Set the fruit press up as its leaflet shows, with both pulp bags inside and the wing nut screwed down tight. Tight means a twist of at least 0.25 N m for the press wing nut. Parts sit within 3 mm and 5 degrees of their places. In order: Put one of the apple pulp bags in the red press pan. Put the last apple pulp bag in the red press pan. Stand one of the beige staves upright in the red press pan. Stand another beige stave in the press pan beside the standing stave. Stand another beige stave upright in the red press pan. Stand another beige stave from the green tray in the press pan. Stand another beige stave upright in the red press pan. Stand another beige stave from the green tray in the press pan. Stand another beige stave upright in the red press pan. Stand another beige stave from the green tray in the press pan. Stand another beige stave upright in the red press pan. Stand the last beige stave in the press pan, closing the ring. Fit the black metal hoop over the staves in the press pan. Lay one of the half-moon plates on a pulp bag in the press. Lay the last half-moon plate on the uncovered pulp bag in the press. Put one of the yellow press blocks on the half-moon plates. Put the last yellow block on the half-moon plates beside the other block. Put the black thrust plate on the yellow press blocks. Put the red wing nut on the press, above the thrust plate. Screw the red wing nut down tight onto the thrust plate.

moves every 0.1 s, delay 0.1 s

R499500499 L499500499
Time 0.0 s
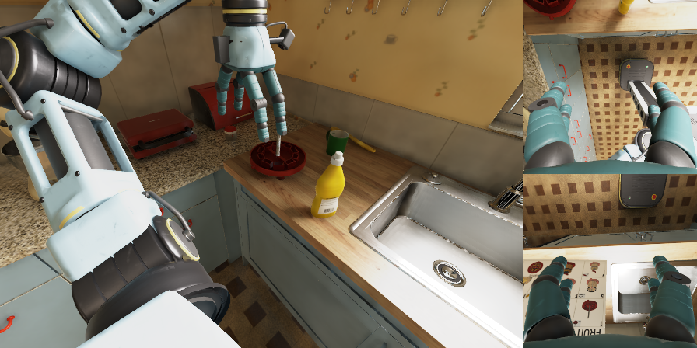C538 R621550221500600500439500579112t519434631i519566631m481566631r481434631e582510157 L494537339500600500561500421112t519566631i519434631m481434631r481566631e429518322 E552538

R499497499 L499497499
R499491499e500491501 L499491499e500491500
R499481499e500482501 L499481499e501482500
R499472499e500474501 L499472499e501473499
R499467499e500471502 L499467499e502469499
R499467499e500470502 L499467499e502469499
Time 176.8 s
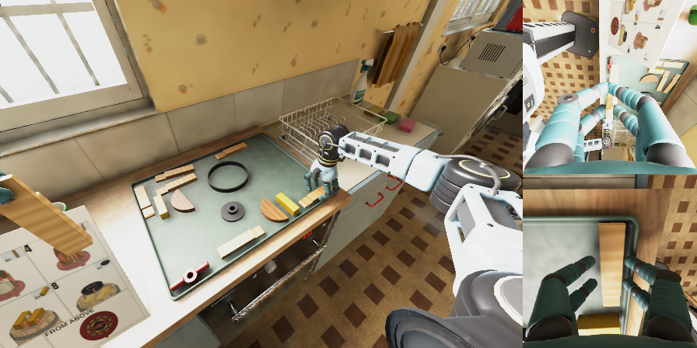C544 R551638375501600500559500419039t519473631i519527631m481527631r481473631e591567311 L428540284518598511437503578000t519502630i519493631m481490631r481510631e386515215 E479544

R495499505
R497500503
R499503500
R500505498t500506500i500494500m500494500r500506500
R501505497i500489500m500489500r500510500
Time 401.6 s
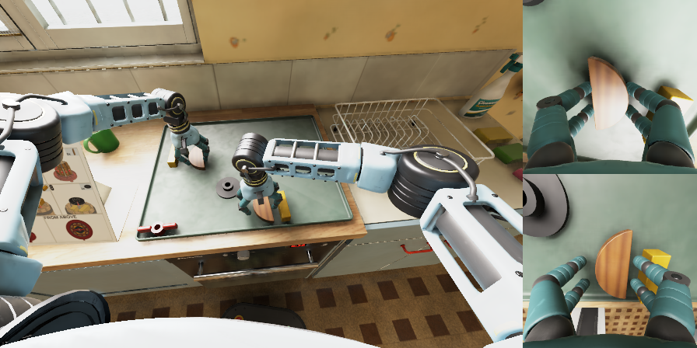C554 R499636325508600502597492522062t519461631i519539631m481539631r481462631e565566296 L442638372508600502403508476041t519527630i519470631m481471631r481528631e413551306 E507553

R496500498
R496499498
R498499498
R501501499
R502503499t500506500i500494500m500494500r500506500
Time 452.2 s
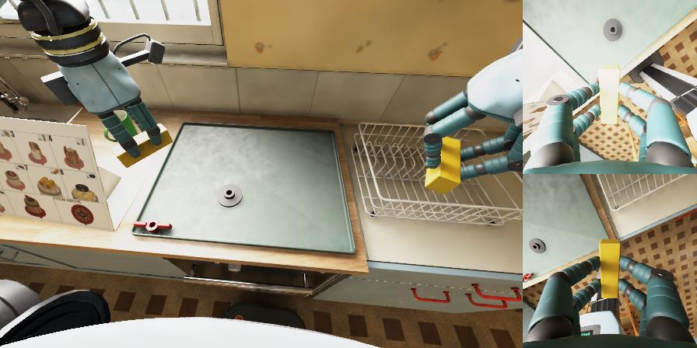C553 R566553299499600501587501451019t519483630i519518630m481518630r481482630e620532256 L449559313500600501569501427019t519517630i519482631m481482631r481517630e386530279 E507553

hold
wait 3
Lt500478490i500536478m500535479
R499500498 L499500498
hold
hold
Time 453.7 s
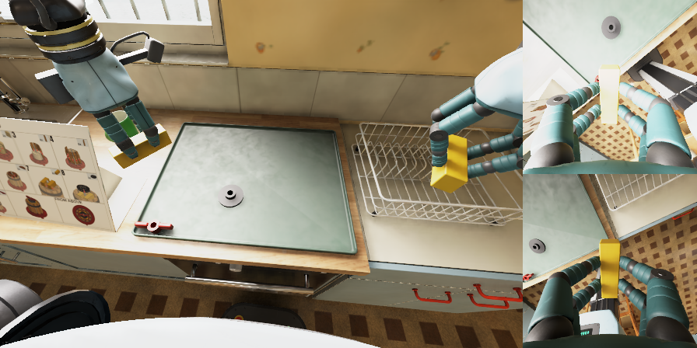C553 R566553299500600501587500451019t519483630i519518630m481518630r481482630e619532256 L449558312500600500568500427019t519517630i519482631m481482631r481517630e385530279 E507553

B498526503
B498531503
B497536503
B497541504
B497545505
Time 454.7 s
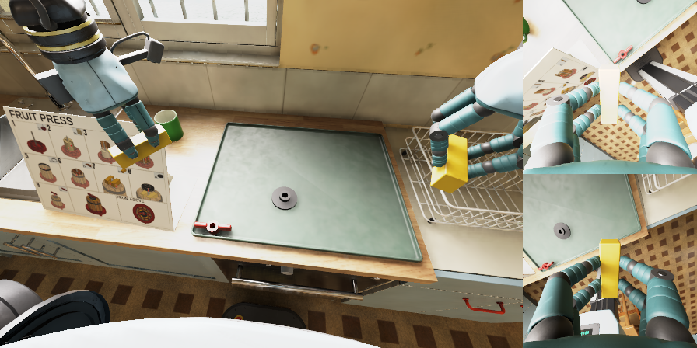C553 R567553299500600500587500451019t519483630i519518630m481518630r481482630e619532256 L449559312500600500568500427019t519517630i519482631m481482631r481517630e385530279 E507553

B495565507
B495567507
B495569507
B495570508
B495571508
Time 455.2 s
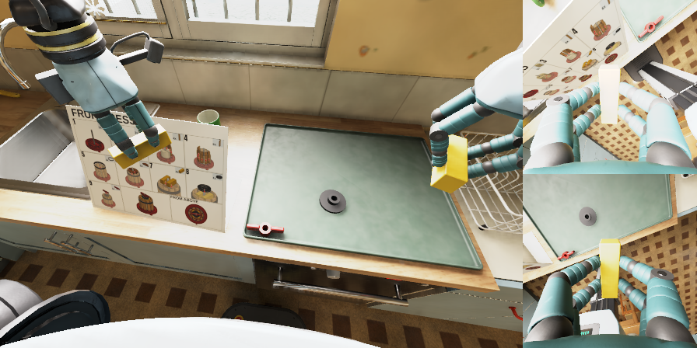C553 R567553299500600501587500451019t519483630i519518630m481518630r481482630e620532256 L450559312500600500568500427019t519517630i519482631m481482631r481517630e386530279 E507553

B495571508
B495571507
B495571507
B495571508
B495570508
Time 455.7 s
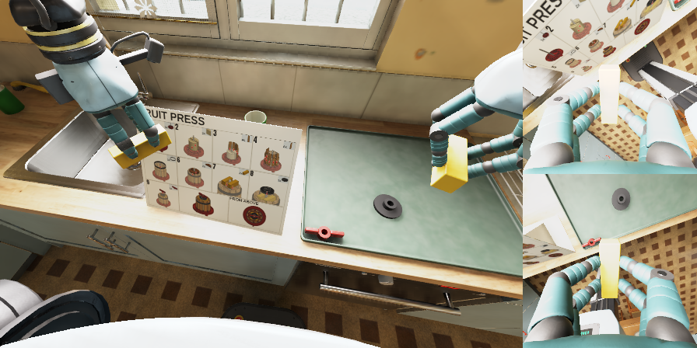C553 R567553299500600500587500451019t519483630i519518630m481518630r481482630e620532256 L450559312500600500568500427019t519517630i519482631m481482631r481517630e386530279 E507553

B495568507
B495566507
B495563507
B495561507
B496558506
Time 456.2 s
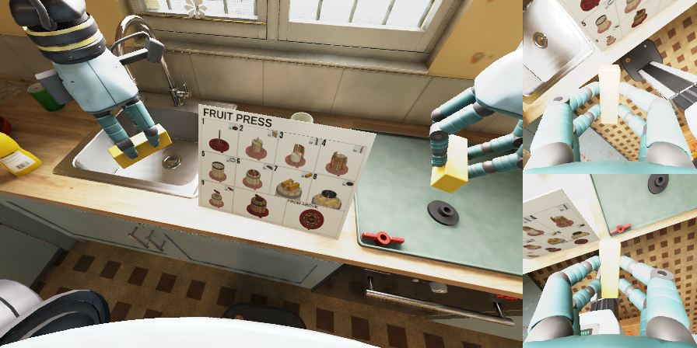C553 R567552299500600500587500451019t519483630i519518630m481518630r481482630e621532256 L450559312500600500568500427019t519517630i519482631m481482631r481517630e386530279 E507553

Rt500521491i500465480 B496555505
B496551505
B497547505
Lt500479491 B497543505
B497538504
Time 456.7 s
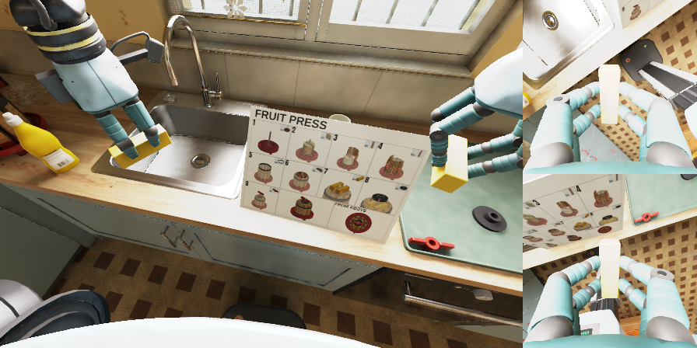C553 R567552299500600500587500451019t519482630i519518630m481518630r481482630e621532256 L450559312500600500568500427019t519517630i519482631m481482631r481517630e387530279 E507553

B498533504
B499529503
B499524503
B498518502
B499513501
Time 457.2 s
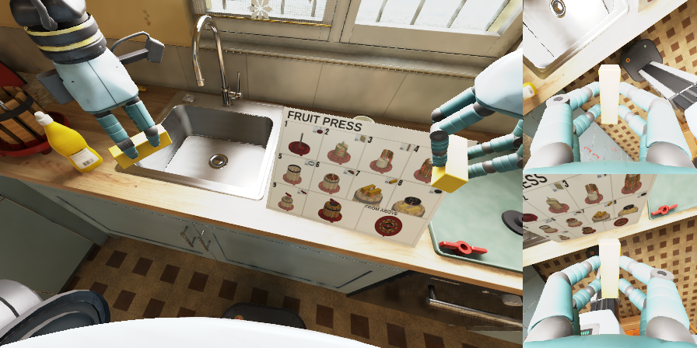C553 R567552299500600500587500451019t519482630i519518630m481518630r481482630e621532256 L450559313500600500568500427019t519517630i519482631m481482630r481518630e387530279 E507553

B499508500
B500504500
B501504501
B502508501
B503514502
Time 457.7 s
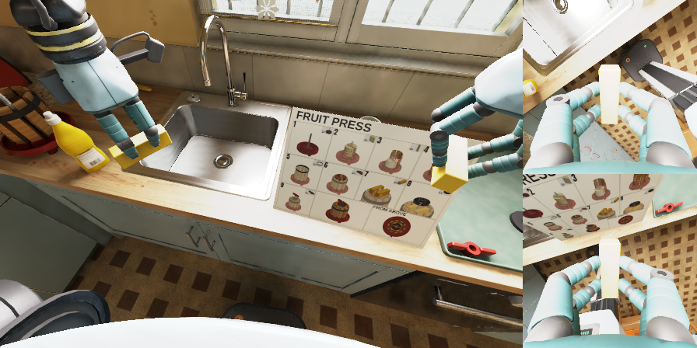C553 R567553299500600501587500451019t519482630i519518630m481518630r481482630e620532256 L450559313500600500568500427019t519517630i519482631m481482630r481518630e386530279 E507553

B505519502
B506525503
B507530504
B508536504
B510540504
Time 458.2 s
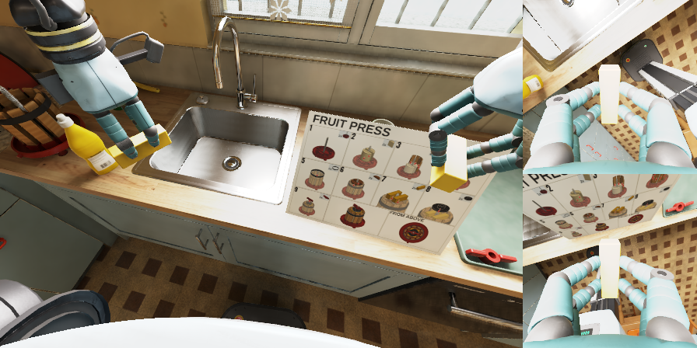C553 R566553299500600501587500451019t519482630i519518630m481518630r481482630e619532256 L449559313500600500568500427019t519517630i519482631m481482630r481518630e385530279 E507553

B511544505
B511548506
B512553506
B513557506
B514560507
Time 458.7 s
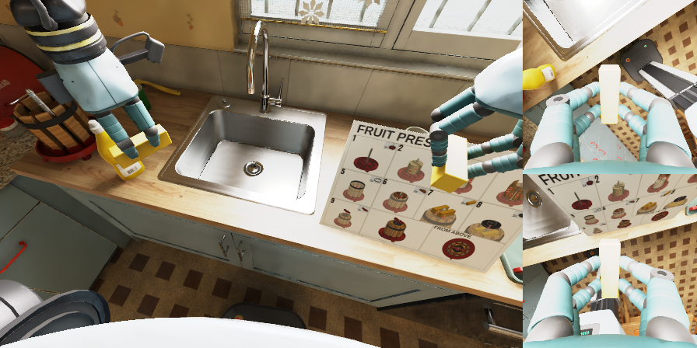C553 R567553299500600500587500451019t519482630i519518630m481518630r481482630e619532256 L449559313500600500568500427019t519517630i519482631m481482630r481518630e385530279 E507553

B514562507
B515565507
B516567508
R499499499 B516569508
B516570508
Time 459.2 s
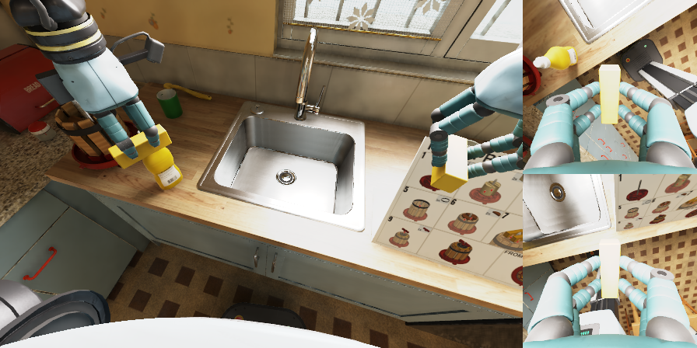C553 R567553299500600501587500451019t519482630i519518630m481518630r481482630e620532256 L449559313500600500568500427019t519517630i519482631m481482630r481518630e386530279 E507553

B516570508
B516570508
B516571508
B517571508
B516569508
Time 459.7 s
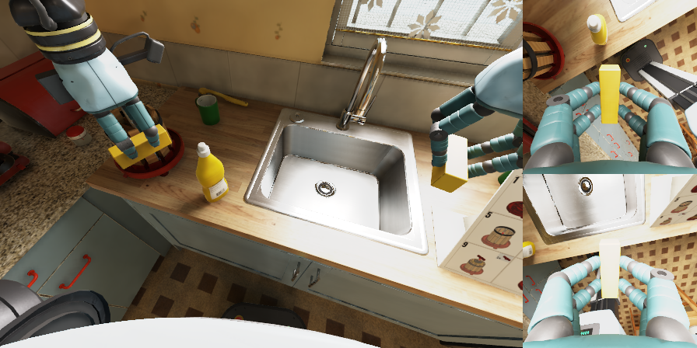C553 R567552299500600501587500451019t519482630i519518630m481518630r481482630e620532256 L450559312500600500568500427019t519517630i519482631m481482630r481518630e386530279 E507553

B516568508
B515566508
B515564507
B514561507
B514558506
